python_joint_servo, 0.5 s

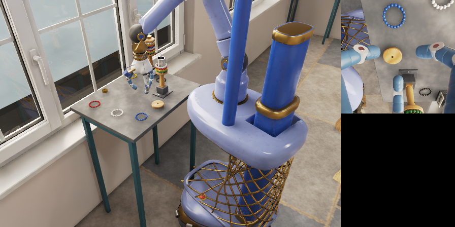R joints 1 26 59 117 -28 53 91, 315 288 931, 0 -1 -100, 95 -30 0, 58, tips 0 -37 138, 32 18 139, -32 19 138. Torso joints 499. Base. Camera -609 892 1609, 62 -51 -60, -64 -76 -2
arm.servo_j([0.011, 0.446, 1.033, 2.047, -0.486, 0.922, 1.591])
arm.gripper.move(0.058)
arm.move_thumb(0.000, -0.037, 0.138)
arm.move_index(0.032, 0.018, 0.139)
arm.move_middle(-0.032, 0.019, 0.138)
torso.move(0.499)
base.move(0.000, 0.000, 0.000)

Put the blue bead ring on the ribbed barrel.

arm.servo_j([-0.250, 0.618, 0.854, 2.050, -0.676, 0.774, 1.822])
arm.move_index(0.032, 0.019, 0.139)
